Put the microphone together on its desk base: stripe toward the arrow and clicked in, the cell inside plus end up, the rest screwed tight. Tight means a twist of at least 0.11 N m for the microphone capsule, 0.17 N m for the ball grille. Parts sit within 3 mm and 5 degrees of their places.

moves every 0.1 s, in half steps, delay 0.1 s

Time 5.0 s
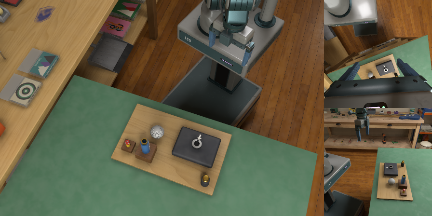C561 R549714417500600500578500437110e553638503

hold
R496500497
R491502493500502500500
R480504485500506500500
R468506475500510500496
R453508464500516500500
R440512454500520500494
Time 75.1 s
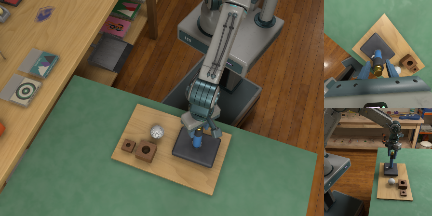C561 R526752369500600501416500445044e556660445

R500500500500434500500
R500500502500434500500
R500500500500434500500
R500500500500434500500
R500500500500434500500
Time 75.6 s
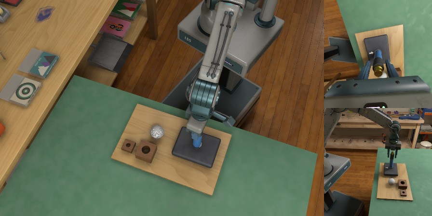C561 R526752369499600500460500408044e552659446

R500500500500432500500
R500498500500432500500
R500498500500434500500
R500500500500434500500
R500500500500434500500
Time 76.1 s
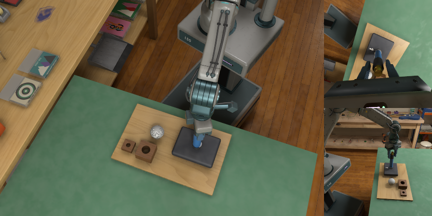C561 R526752369499600500517500402044e548658447

R500500500500434500500
R500500502500434500500
R500500502500434500500
R498500500500434500500
R500500498500432500500
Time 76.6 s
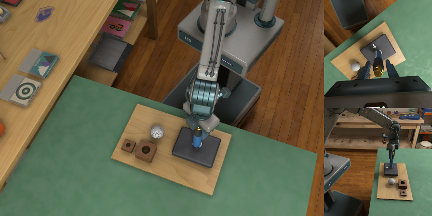C561 R526752369499600499568500427044e544657448

R500500500500432500500
R500500500500444500500
R500500500500468500500
R500500500
hold
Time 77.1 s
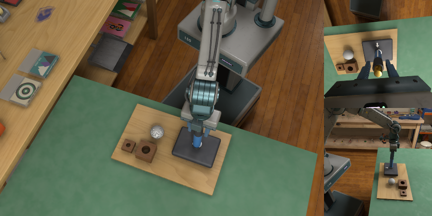C561 R526752369500600499593500463044e541657449

R500500500500500500500
R500500500
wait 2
R500498500500500500495
hold
R500500500500500500495
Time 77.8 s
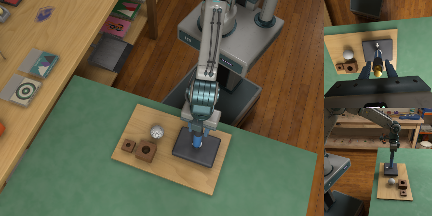C561 R526752369500600499593500463039e540657449

hold
R500500502500500500495
hold
R500500500500500500495
hold
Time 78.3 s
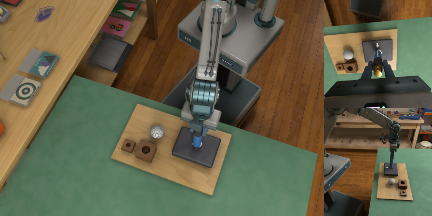C561 R526752369500600499593500463028e541657449

R500500500500500500495
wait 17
R500500500500512500500
R500500500500544500500
R500500500500572500500
R498500500500584500500
R498500500500586498500
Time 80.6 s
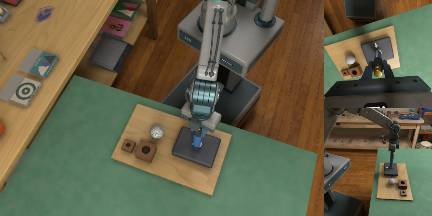C561 R526752369499600499581500441028e542657449

R498500500500586500500
R500500500500586500500
R500500500500586500500
R500500500500586500500
R500500500500586500500
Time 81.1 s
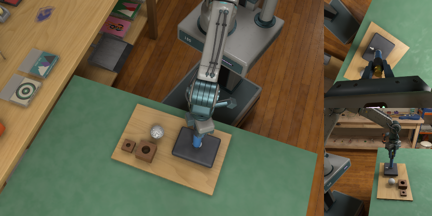C561 R526752369499600500519500402028e547658447

R500500500500586500500
R500500500498586500500
R500500500498586500500
R498500500500586500500
R498500500500586500500
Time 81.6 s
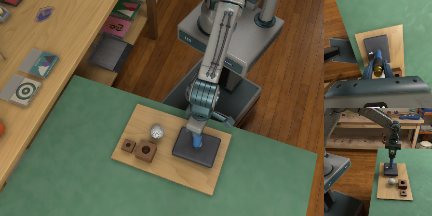C561 R526752369500600500447500415028e552659446

R498500500500586500500
R500500500500586500500
R500500500500586500500
R500500500500586500500
R500500502500586500500
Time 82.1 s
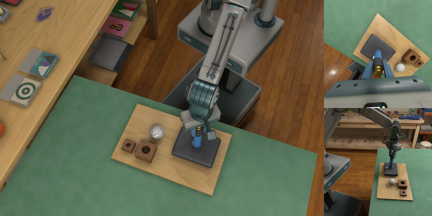C561 R526752369500600501404500474028e557660444

R500500502500586500500
R500500502500574500500
R500500500500544500500
hold
hold
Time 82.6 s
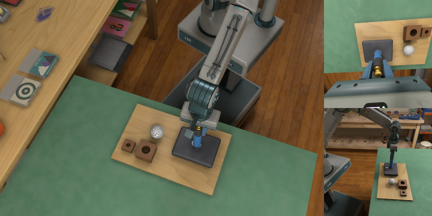C561 R526752369501600500407501536028e562661443

R500500500500500500516
hold
hold
hold
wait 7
R500500500500490500500
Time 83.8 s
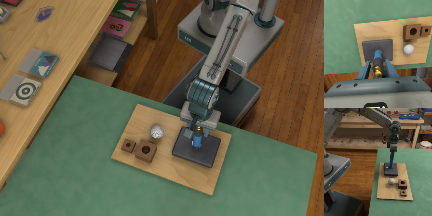C561 R526752369501600500407501537044e562662443

R500500500500466500500
R500500500500444500500
R500498502500434500500
R500498502500434500500
R498500502500434500500
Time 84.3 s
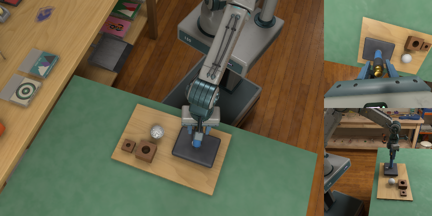C561 R526752369500600500400500500044e560661443

R500502500500434500500
R500500500500434500500
R502498500500434500500
R500498500500432500500
R500500500500432500500
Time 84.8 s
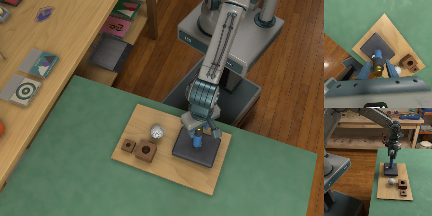C561 R526752369500600501416500445044e555659445

R498500500500434500500
R498500502500434500500
R500500502500434500500
R502500500500434500500
R500500500500434500500
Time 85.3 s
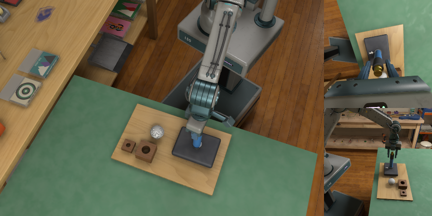C561 R526752369499600500460500408044e551659446

R498500500500434500500
R498500502500432500500
R500498500500432500500
R500500500500434500500
R500500500500434500500
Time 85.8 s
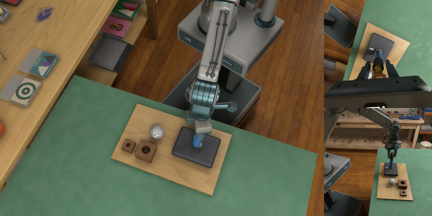C561 R526752369499600500518500402044e547658447

R500500500500434500500
R500500500500434500500
R500500500500434500500
R500500500500432500500
R500500500500432500500
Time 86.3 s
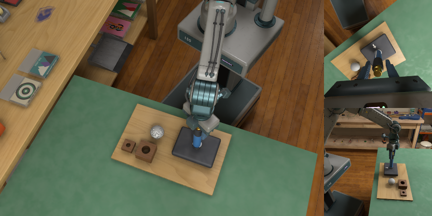C561 R526752369499600499569500427044e544657448

R502500500500434500500
R500500500500444500500
R500500500500468500500
R498500500500488500500
hold
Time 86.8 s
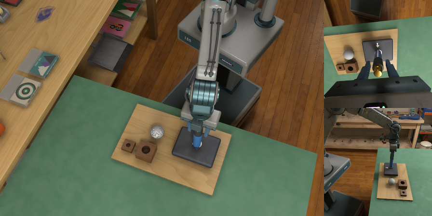C561 R526752369499600499593500463044e540657449

hold
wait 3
R500500500500500500495
hold
R500500500500500500495
hold
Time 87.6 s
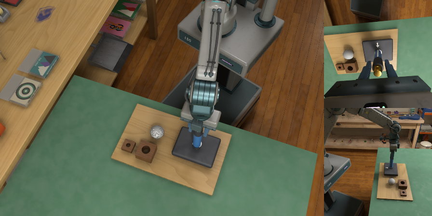C561 R526752369499600499593500464039e540658449

R500500502500500500495
hold
R500498500500500500495
R500498500
R500498500500500500495
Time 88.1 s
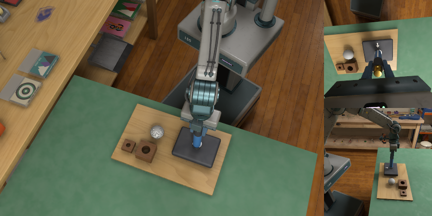C561 R526752369499600499593500464028e540657449

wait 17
R500498500500514500500
R500498500500544500500
R500498500500570500500
R500498500500584500500
R500498502500586500500
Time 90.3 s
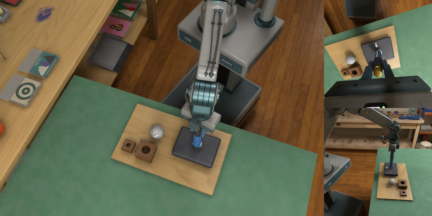C561 R526752369499600500581500441028e542658448

R500498502498586500500
R500498502498586500500
R500498500500586500500
R500500500500586500500
R500500500500586500500
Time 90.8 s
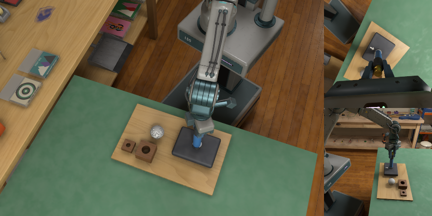C561 R526752369499600500519500402028e547658447

R500498502500588500500
R500500500500586500500
R500500500500586500500
R500500500500586500500
R500500500500586500500
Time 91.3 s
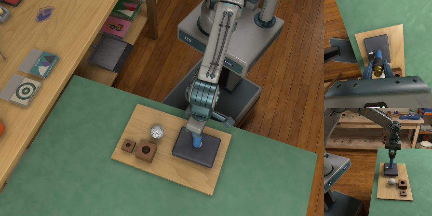C561 R526752369500600501447500415028e552659446

R502498500500586500500
R502498500500586500500
R500500500500586500500
R500500500500586500500
R500500500500586500500
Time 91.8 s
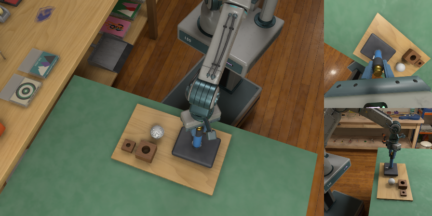C561 R526752369500600501403500474028e557660444

R500500500500586500500
R500498500500574500500
R500498500500544500500
hold
hold
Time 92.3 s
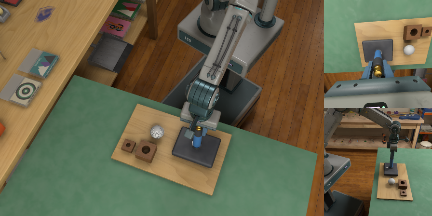C561 R526752369501600501407501536028e561662443

R500500500500500500516
hold
hold
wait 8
R500500502500490500500
R500500502500466500500
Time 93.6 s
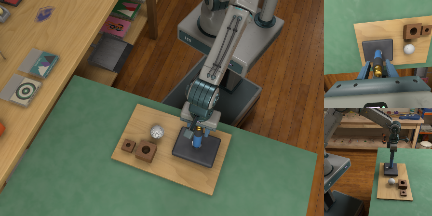C561 R526752369501600501407501537044e561662443

R498498502500446500500
R498498500500434500500
R500500500500432500500
R500500500500434500500
R500500500500434500500
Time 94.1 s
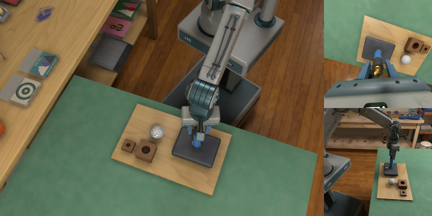C561 R526752369500600501400500494044e558660444

R500500500500434500500
R500500500500432500500
R500498500500434500500
R500498500498434500500
R500500500500434500500
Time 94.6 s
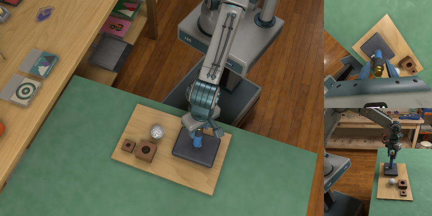C561 R526752369500600501420500440044e554659445

R500500500500434500500
R498500500500434500500
R498500500500434500500
R500500502500432500500
R500500500500432500500
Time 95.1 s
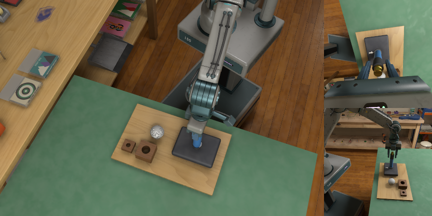C561 R526752369499600500465500406044e550658446

R500500500500434500500
R498500500500434500500
R500500500500434500500
R500500502500434500500
R500500502500434500500
